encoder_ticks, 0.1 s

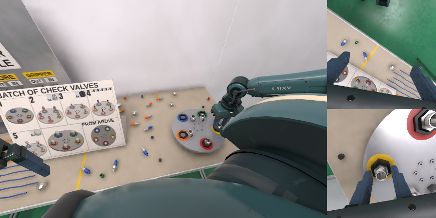R joints 55 108 -82 124 -96 63 -139, 247 -464 75, 0 0 -100, 39 92 0, 34. L joints 104 51 -83 132 -72 97 -97, 312 164 266, 0 0 -100, 0 100 0, 110. Torso joints 453. Base. Head -34 45. Camera 97 -46 533, 59 -40 -70, -56 -83 0
2671,3273,1110,3459,953,2761,472,34,3227,2625,1105,3546,1232,3154,941,110,453,0,0,2048,1658,2556

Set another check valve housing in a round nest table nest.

2683,3290,1145,3471,982,2800,461,34,3227,2625,1105,3546,1232,3154,941,110,453,0,0,2048,1658,2556
